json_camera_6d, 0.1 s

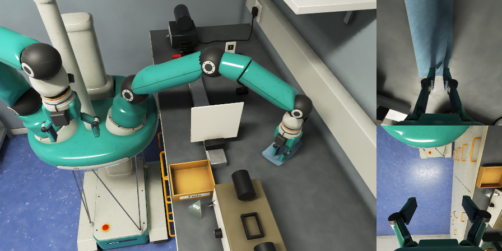R -293 29 721, -1 67 74, 99 -11 11, 96. L 324 102 981, -1 67 74, 65 57 -51, 18. Camera 823, 1 -67 -74
{"right": {"position": [-0.293, 0.029, 0.721], "rotation": [-0.158, -0.731, 0.664, 0.987, -0.113, 0.111], "gripper": 0.096}, "left": {"position": [0.324, 0.102, 0.981], "rotation": [0.764, -0.471, 0.441, 0.645, 0.568, -0.511], "gripper": 0.018}}

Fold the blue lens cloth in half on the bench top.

{"right": {"position": [-0.293, 0.029, 0.721], "rotation": [-0.158, -0.731, 0.664, 0.987, -0.113, 0.111], "gripper": 0.096}, "left": {"position": [0.330, 0.089, 0.971], "rotation": [0.533, -0.620, 0.575, 0.846, 0.399, -0.354], "gripper": 0.020}}
